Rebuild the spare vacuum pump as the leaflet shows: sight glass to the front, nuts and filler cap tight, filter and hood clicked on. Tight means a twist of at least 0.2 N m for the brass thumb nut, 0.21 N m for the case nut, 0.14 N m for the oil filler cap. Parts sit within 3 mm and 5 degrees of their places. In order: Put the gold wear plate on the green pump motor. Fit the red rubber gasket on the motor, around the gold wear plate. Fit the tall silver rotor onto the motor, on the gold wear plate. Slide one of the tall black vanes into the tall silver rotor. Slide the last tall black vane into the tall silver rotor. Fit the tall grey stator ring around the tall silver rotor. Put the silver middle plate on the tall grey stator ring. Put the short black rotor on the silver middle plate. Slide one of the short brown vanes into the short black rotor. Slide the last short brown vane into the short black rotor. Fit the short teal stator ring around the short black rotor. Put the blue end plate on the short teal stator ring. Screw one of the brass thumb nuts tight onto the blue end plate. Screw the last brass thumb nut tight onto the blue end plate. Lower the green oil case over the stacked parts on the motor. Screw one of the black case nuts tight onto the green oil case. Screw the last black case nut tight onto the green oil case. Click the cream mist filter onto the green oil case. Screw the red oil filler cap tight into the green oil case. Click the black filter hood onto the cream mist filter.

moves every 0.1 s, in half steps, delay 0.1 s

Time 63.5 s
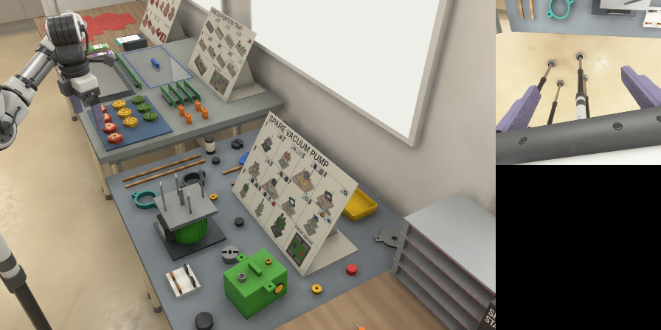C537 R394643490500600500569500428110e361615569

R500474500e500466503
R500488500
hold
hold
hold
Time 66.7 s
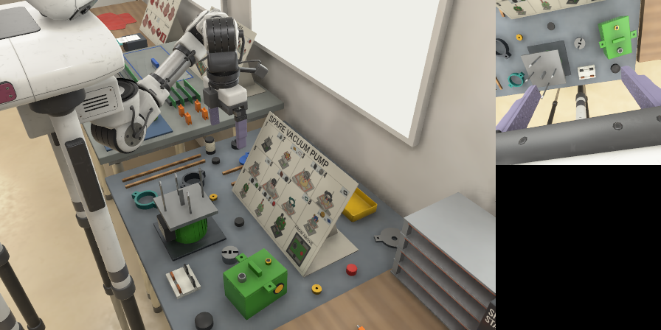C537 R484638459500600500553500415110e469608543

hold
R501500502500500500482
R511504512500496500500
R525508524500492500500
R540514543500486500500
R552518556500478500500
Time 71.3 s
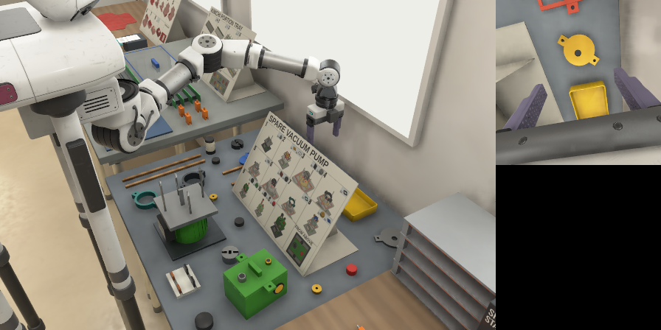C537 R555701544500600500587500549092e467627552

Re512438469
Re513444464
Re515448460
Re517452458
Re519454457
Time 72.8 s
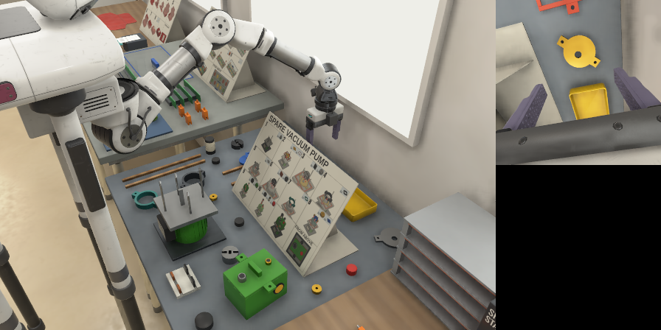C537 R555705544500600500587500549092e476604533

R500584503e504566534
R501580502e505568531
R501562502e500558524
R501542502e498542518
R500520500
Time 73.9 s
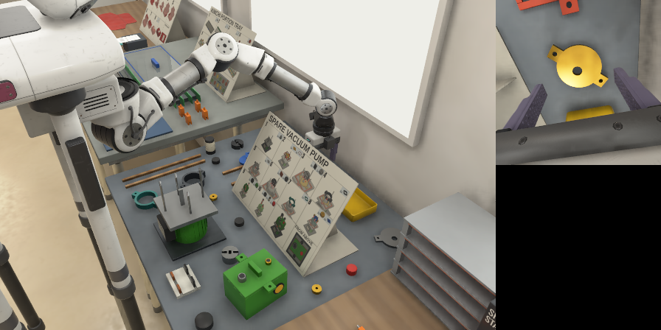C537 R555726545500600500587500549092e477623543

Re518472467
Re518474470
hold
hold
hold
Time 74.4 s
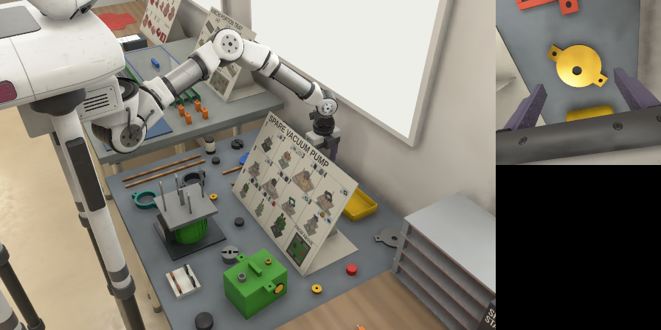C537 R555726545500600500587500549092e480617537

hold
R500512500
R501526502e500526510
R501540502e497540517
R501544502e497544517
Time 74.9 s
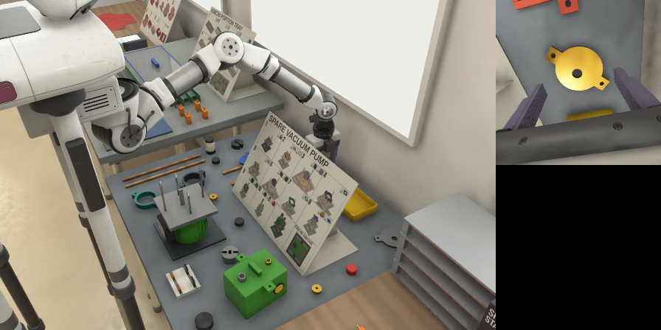C537 R555730545500600500587500549092e481620538

R502540499e498540514
R503532500502498499500e496536515
R502526503
R501524502e497524507
R500514500
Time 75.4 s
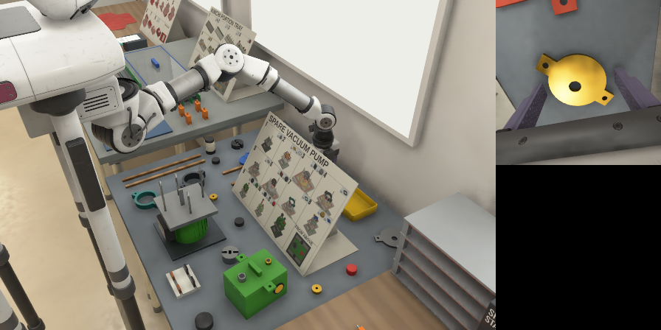C537 R556739546500600500587500550092e480630541

hold
hold
R500502500500500500460
R498502501500500500460e495506506
R498502501500500500460
hold
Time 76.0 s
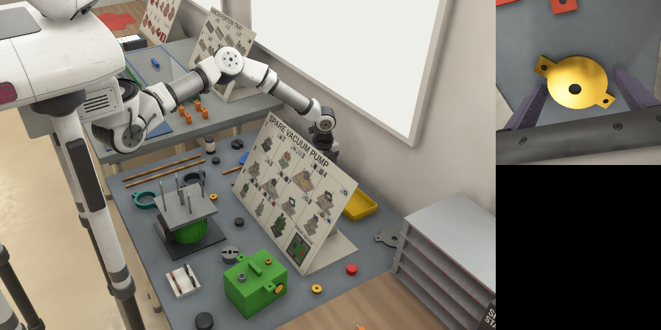C537 R555740545500600500587500550092e480633542

R500502500500500500460
R502502499500500500460
R502502499500500500490
R502502499500500500490
R500502500500500500490
R500504500e495508506
hold
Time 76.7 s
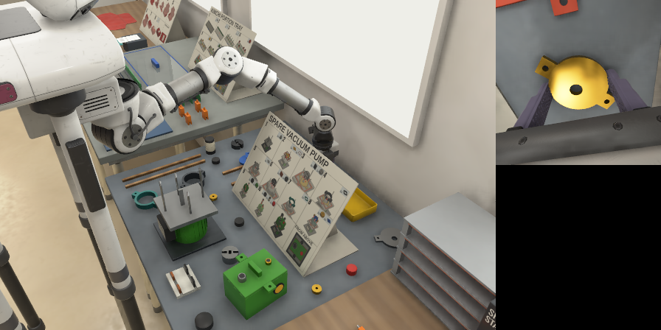C537 R555740546500600500587500550073e479633543

Re493512507
hold
Re491512509
hold
hold
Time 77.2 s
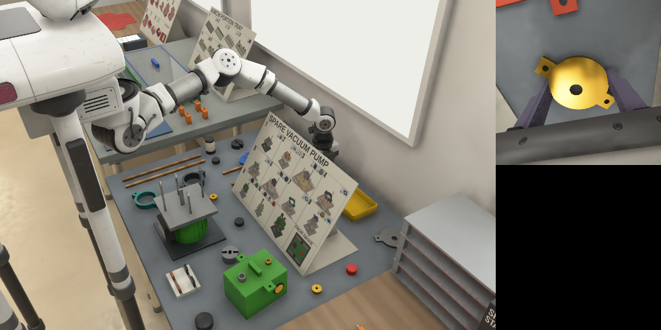C537 R555740546500600500587500550073e478636545

hold
R498488501e490502510
R497466502
R500434503
R500410500
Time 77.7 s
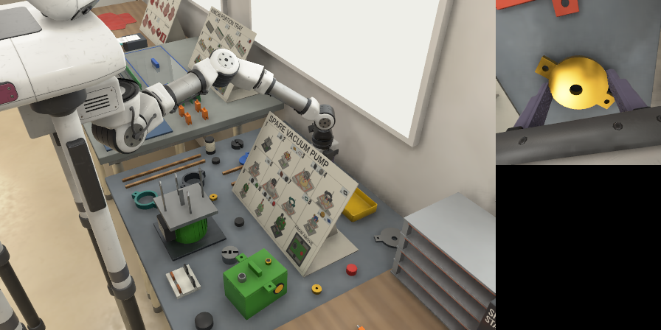C537 R555738546500600500587500550073e476635546

R499398498
R497396500e476448507
R499396498e472464512
R500396500
R503396500
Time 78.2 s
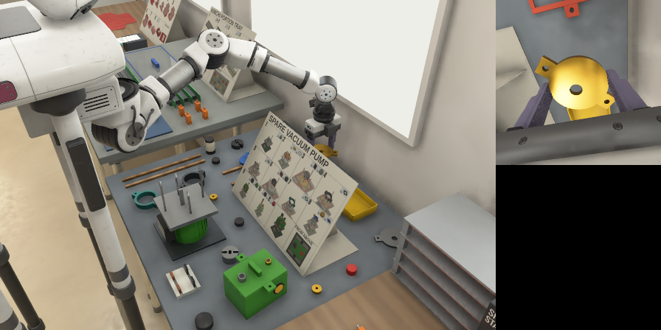C537 R555712546500600500587500550073e470622548

R504398499e486468498
R504398499e486480500
R502400499e485488503
R499400498e488492504
R494404495500502500500e488490504
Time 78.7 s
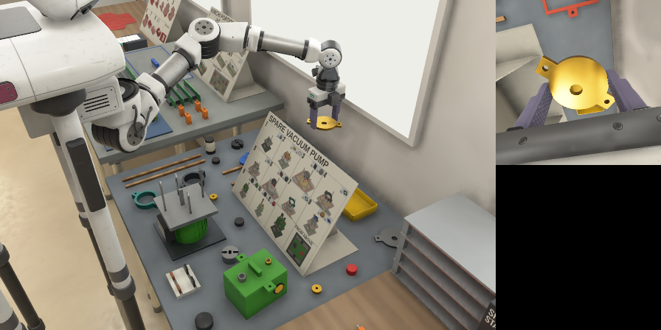C537 R555684546500600500587500550073e466614549

R477412485500504500500e478490511
R457424474500506500500e463492521
R435450463500514500500e446496531
R419474455498522501500
R411492448498528501500
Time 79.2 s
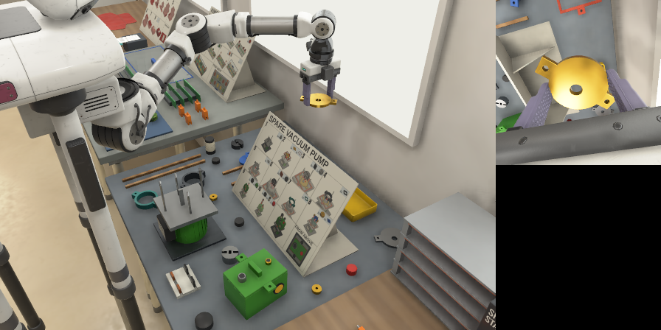C537 R547663540501600501590499544073e457612553

R410500446498532501500e436508531
R414504448498534501500e444528532
R418506450498536501500
R417512456498536501500
R412520462498534501500
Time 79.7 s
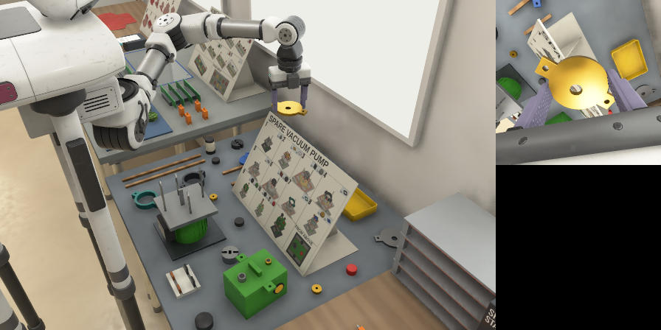C537 R523663527501600500599499516073e440614561

R409530469498534501500
R409540476498534501500
R415548484498530501500e432520514
R423548491500524503500
R439538494500516503500
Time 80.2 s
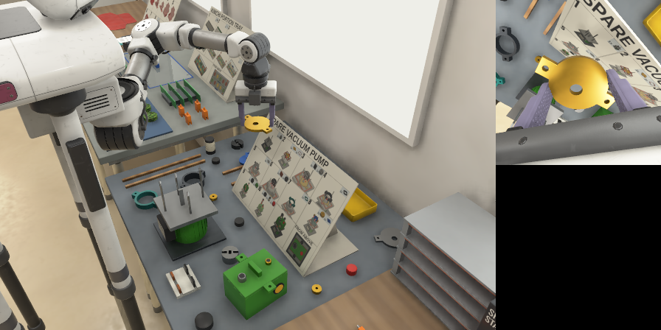C537 R500671520501600500599499486073e422619566

R458528496498510501500
R480514499
hold
hold
hold
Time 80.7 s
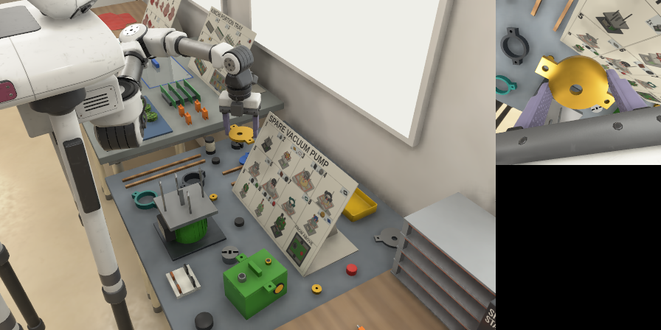C537 R490678519500600500597500477073e414623567

R499498498 B496500499
B487500498
B474500496
B460499493
B449499491
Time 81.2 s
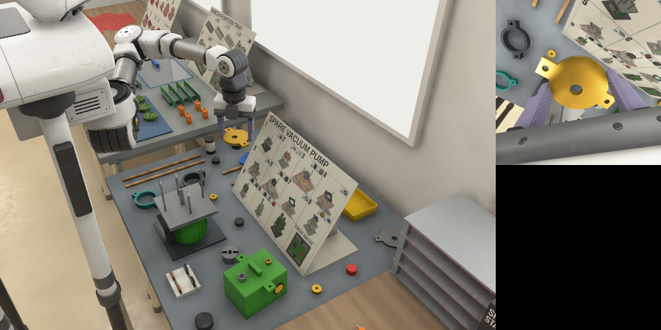C537 R485678514500600499597500476073e410623564

B442499490
B439500489
B440500489
B444500490
B450499491
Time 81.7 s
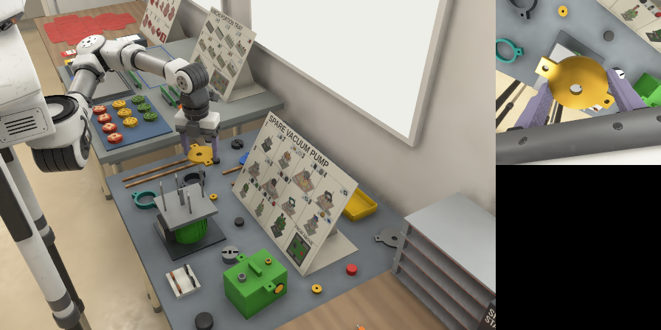C537 R460678492500600500596500473073e388623546

B460499493
B473500495
B488500498
hold
hold
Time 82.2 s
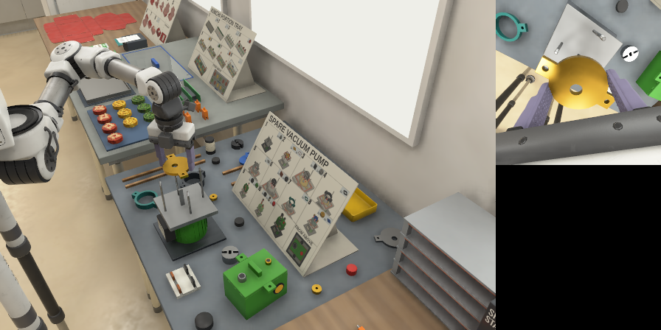C537 R447678482501600500596499471073e375623535

hold
hold
hold
hold
R500510500
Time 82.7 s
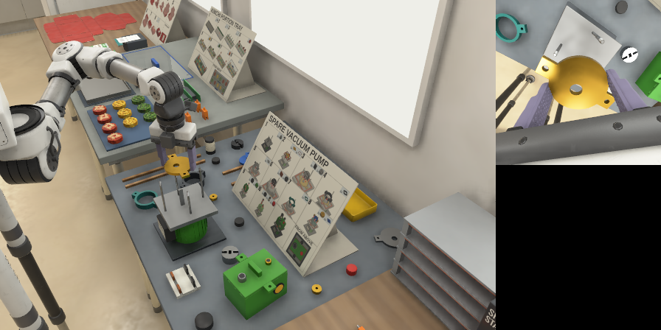C537 R448678482500600500596500471073e375623536

R499522498
R500534497
R500538497
R499532498
R499524498500498500500
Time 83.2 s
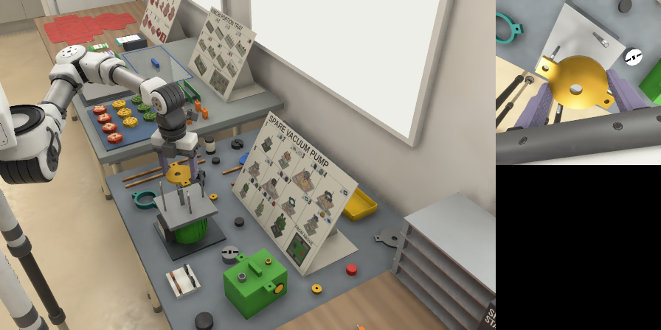C537 R448686482500600500596500471073e376626536

R500518500
R500514500
R500508500
hold
hold
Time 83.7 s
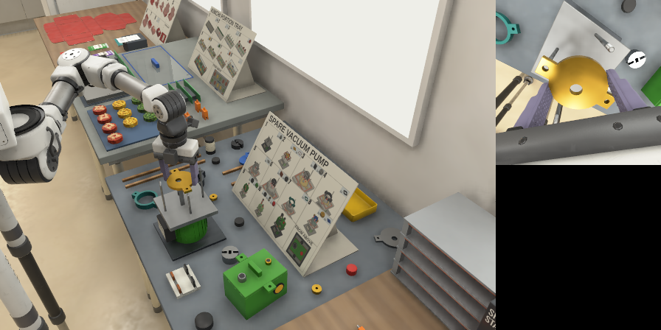C537 R448690482500600500596500472073e376628537

hold
R498498501
R500498503503500500500
R500500503
R501502502
R500504500
R500506500
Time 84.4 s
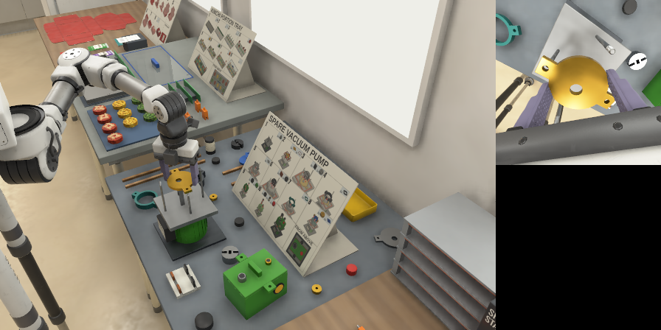C537 R448691482500600501596500472073e376628537

R500506500
R500504500
R500504500
R500506500
R500508500
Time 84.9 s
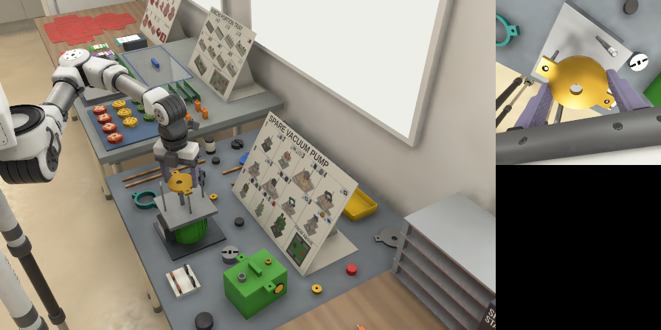C537 R448693482500600501596500472073e377629537

R500508500
R500506500
hold
hold
hold
R499502498497502500500
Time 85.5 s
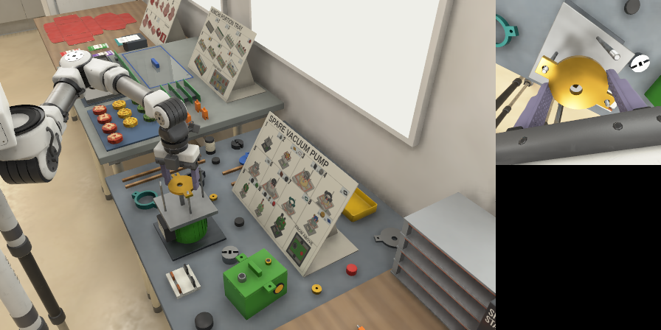C537 R448695482500600501596500472073e377630537

R499506498
R499512498
R500514500
R500518500
R500520500
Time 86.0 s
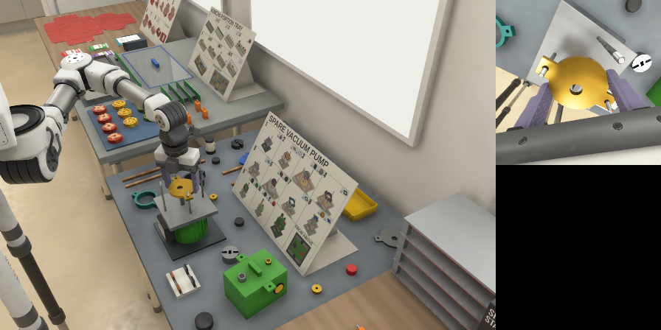C537 R448698482500600500596500471073e377632537

R500522500
R500522500
R499522498
R499522498
R499522498
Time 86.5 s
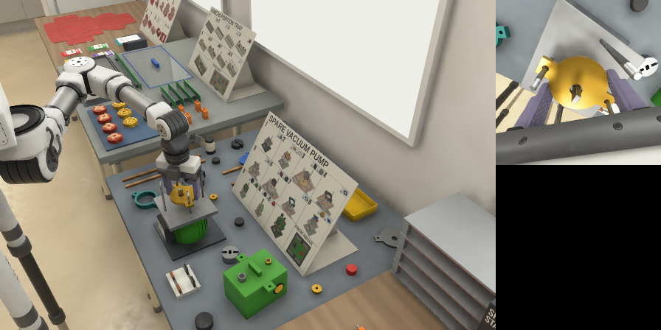C537 R448704482500600500596500471073e377635537

R500520500
R500516500
R500512500
R500510500
R500508500
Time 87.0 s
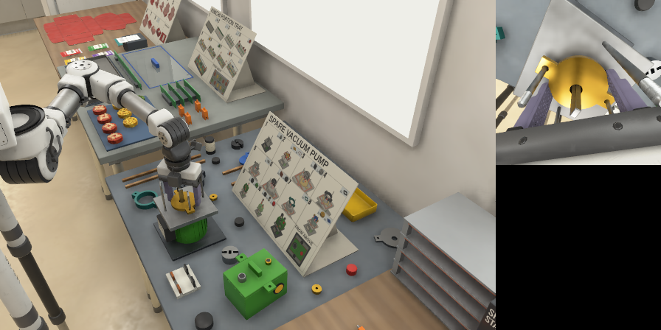C537 R448709482500600500596500471073e378637538

R500504500
R500502500
R500502500
hold
hold
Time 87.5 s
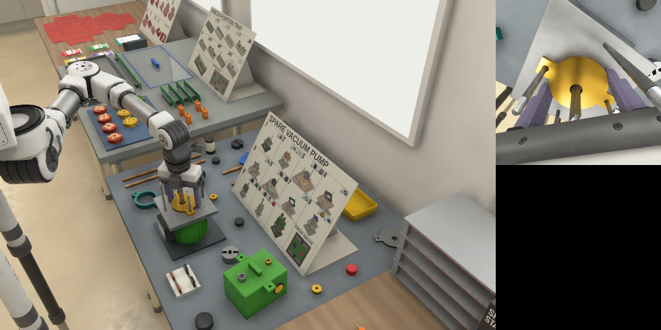C537 R448711482500600500596500471073e378638538

R500502500500500500515
hold
hold
hold
hold
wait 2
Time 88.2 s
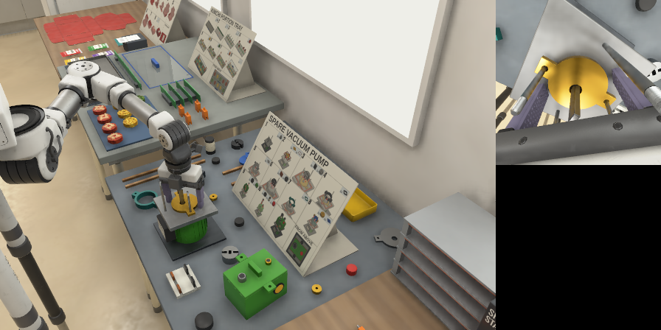C537 R449711482500600500596500471088e379638538

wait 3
R500484500
R500466500
R500442500
R500424500
R501412502
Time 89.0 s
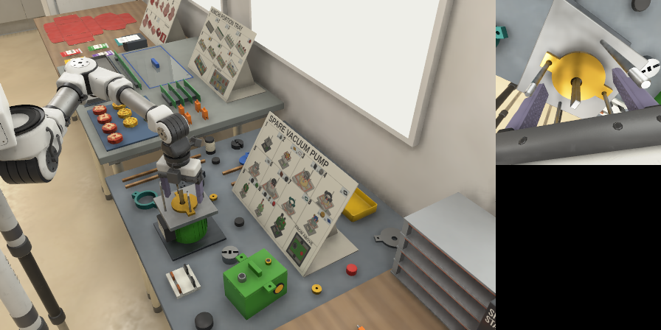C537 R448704482500600500596500471088e378635537

R500406503
R500406503
R502408503
R512416516
R520428535500504500500
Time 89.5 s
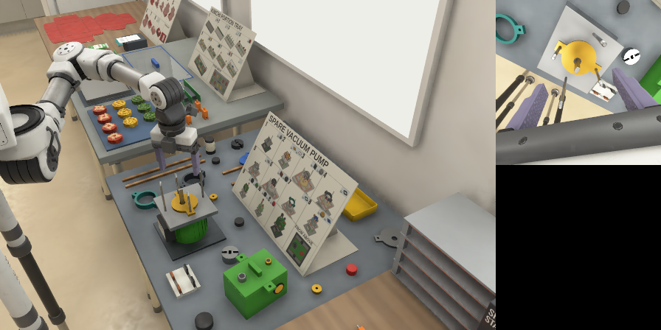C537 R448679483500600500596500471088e375622535

R533454557500512500500
R543480575500520500500
R549496583498524501500
R550498585500526500500
R547496584502530499500
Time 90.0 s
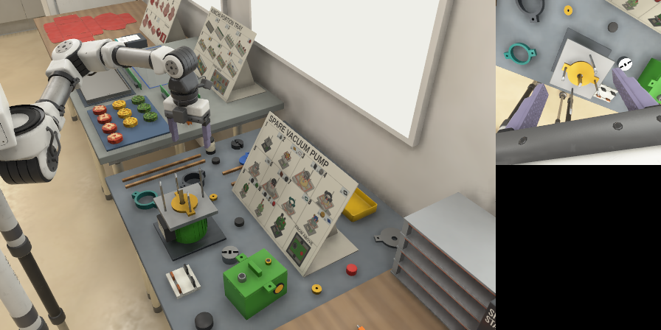C537 R458668498500600499591500459088e376622535

R545498584503532500500
R546502582502534499500
R546502582502534499500
R547502584502532499500
R547500584502532499500
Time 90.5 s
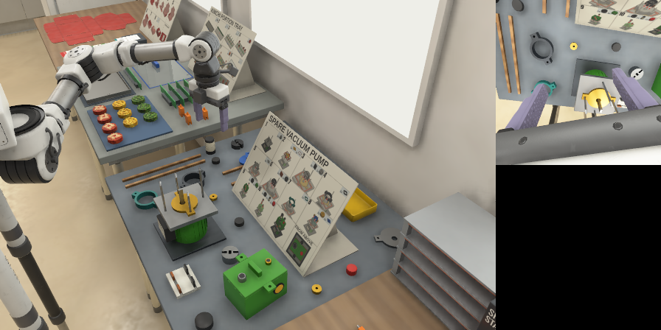C537 R470668521500600499575499434088e383626536

R547500584502532499500
R549500583502528499500
R546502578502524499500
R541502571503520500500
R534500554503514500500
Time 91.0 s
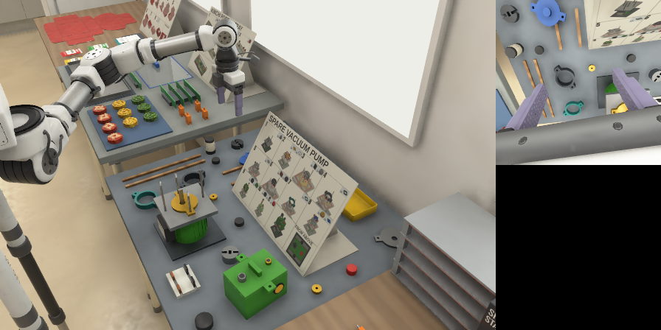C537 R483668543500600498554499416088e395628533

R524500537502508499500
R513500518503504498500
hold
hold
R500500500500500500500
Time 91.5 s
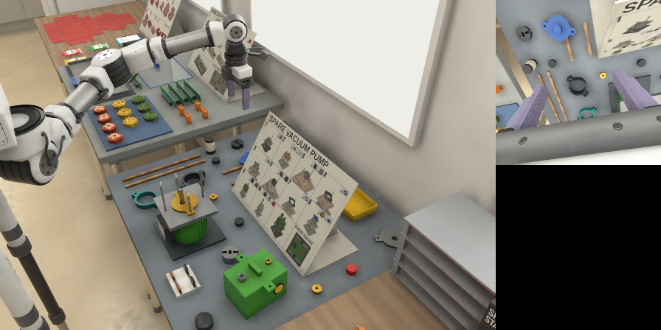C537 R488668551500600500548500412088e402627531

hold
B501500500
B508500500
B521500500
B535500500
B547500500
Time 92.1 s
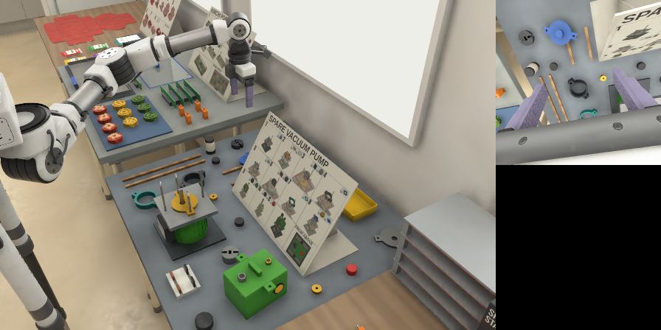C537 R492667554500600500548500412088e405627533

B555500500
B560500500
B560500500
B556500500
B549500500
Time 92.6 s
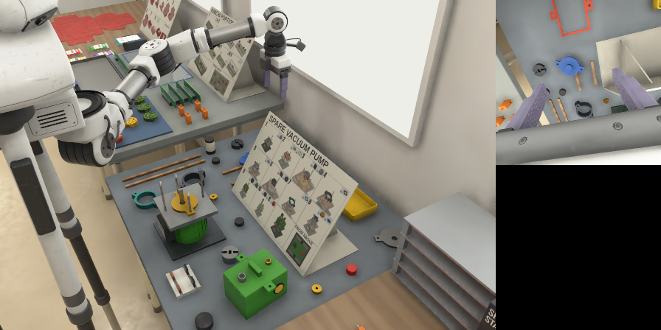C537 R520668569500600500548500412088e431627547

B538500500
B525500500
B510500500
hold
hold
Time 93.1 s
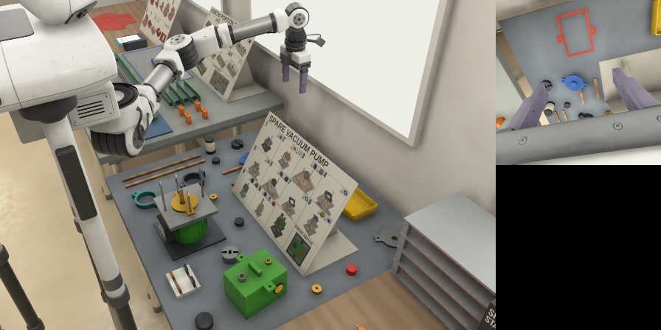C537 R533668576500600500548500412088e447627555

hold
hold
hold
hold
R500514500500500500522
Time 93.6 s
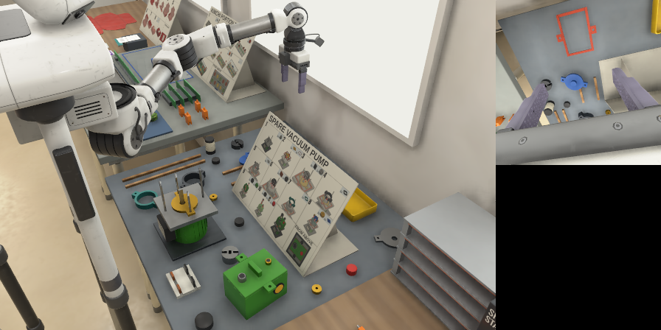C537 R533668575500600500548500412088e446627555

R498536501
R497562500
R497580500
R497592500
R496598501
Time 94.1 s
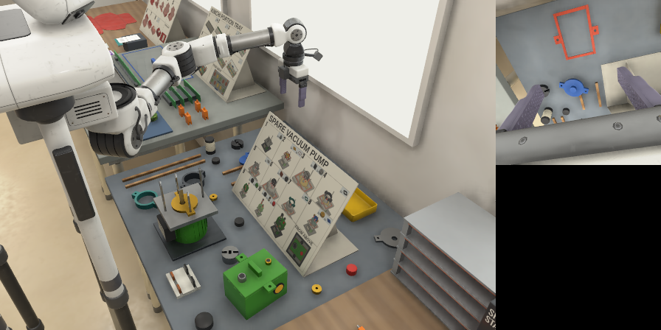C537 R532682575500600500548500412108e445633557

R498602501
R503602500
R503600498
R502600499
R500594500
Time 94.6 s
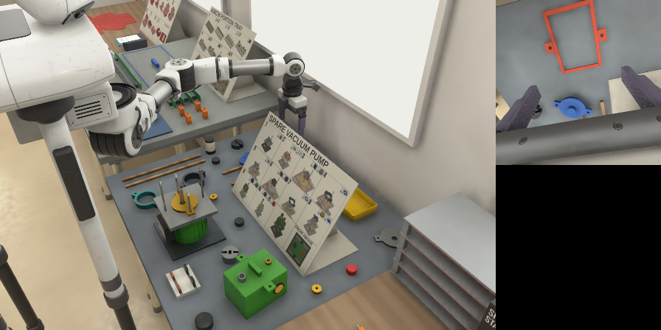C537 R532710575500600499548500412110e444647558

R498586501
R498566501502500499500
R497546500
R497522500
R500506500
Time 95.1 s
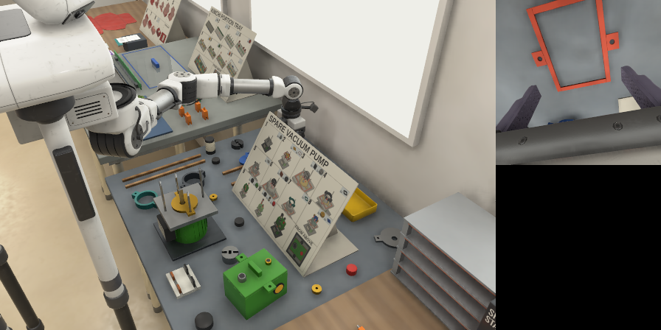C537 R532728575500600500548500412110e444657557

hold
R500500500
R500502500
R500516500
R499532498
R500540497
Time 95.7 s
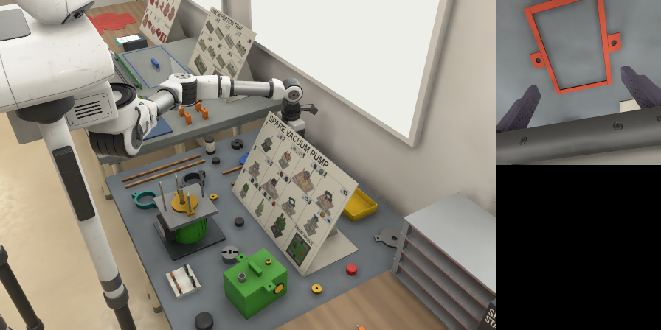C537 R532731575500600500548500412110e444658556

R502540499
R499532498
R499520498
R499514498
R499514498
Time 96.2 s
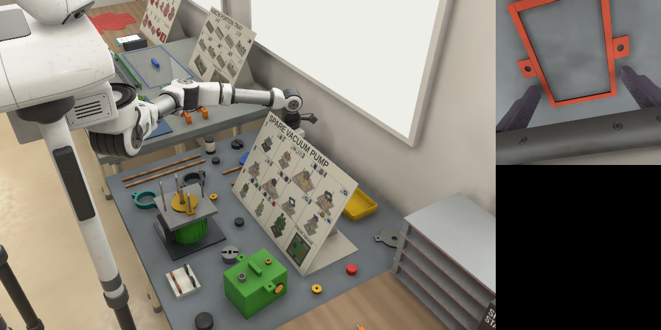C537 R532739575500600500548500412110e445662555

hold
hold
hold
R498500501500500500494
hold
hold
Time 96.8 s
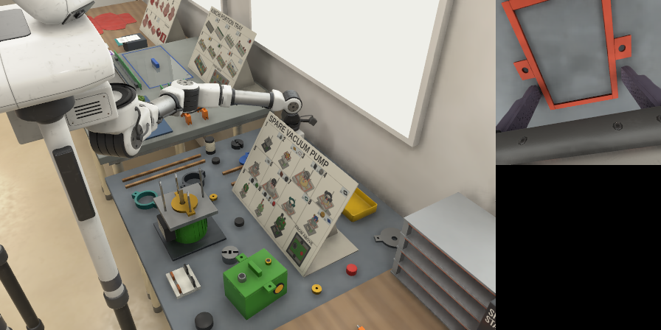C537 R532740575500600500548500412110e445663555

hold
R500500500500500500494
hold
R500500500500500500494
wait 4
R500502500
hold
hold
R500492500
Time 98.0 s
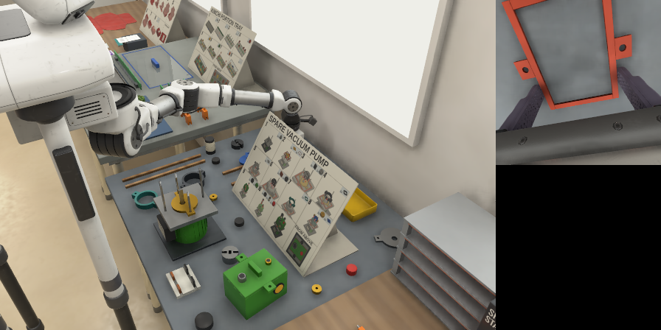C537 R532740575500600500548500412099e445663555

R500480500
R502466499e497490502
R502458499
R500464500
R500474500
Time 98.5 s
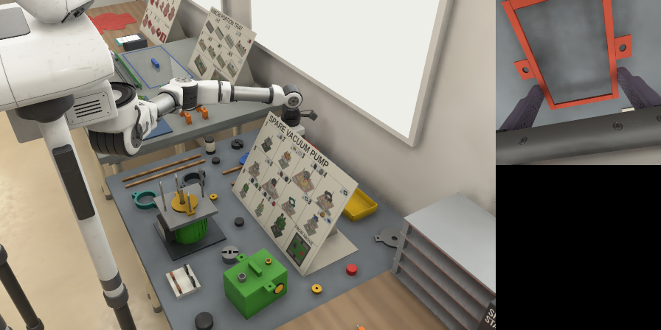C537 R532734574500600500548500412099e444660556

R500486500
hold
R500500500
hold
R500498500
R500484500
